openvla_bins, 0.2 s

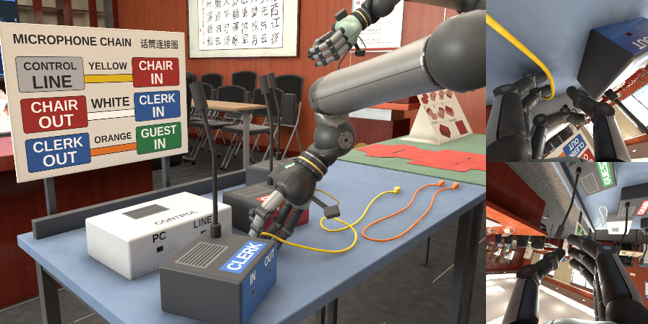R 205 -304 1228, -79 61 3, 31 45 -84, 4, tips 0 -12 145, 23 10 147, 0 10 147, -23 10 147. L 25 132 791, -63 77 -11, -32 -39 -87, 22, tips 0 8 144, 23 -37 146, 0 -31 147, -23 20 112. Base. Camera 1135, 0 -97 -22

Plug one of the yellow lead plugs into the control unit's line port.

128 128 128 128 128 128 9 128 128 128 128 128 128 128 128 128 128 128 128 132 130 129 146 115 122 44 128 128 128 128 128 128 128 128 128 128 128 128 128 128 128
